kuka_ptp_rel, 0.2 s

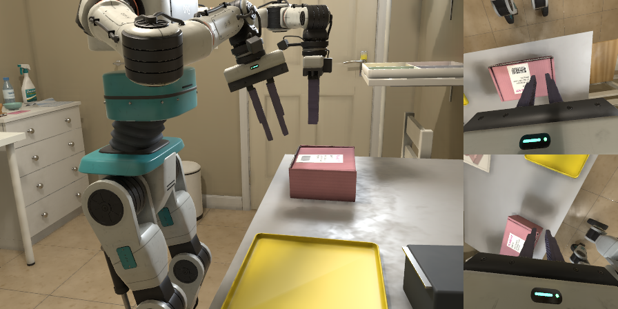R joints 66 49 -68 134 64 -96 -24, 396 -159 172, 30 6 -95, -93 -21 -31, 24. L joints 91 22 -95 92 91 -86 68, 467 66 163, 0 1 -100, 3 100 1, 25. Torso joints 393. Base. Camera 508 -1043 361, -23 94 -26, 97 23 -4

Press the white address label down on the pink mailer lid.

R: PTP_REL {A1 0.40, A2 -0.11, A3 0.28, A4 0.01, A5 0.56, A6 -0.35, A7 0.06}
L: PTP_REL {A1 -1.74, A2 -6.42, A3 -1.51, A4 -2.70, A5 -1.40, A6 2.03, A7 3.88}
SET_torso({t1 -3.1})
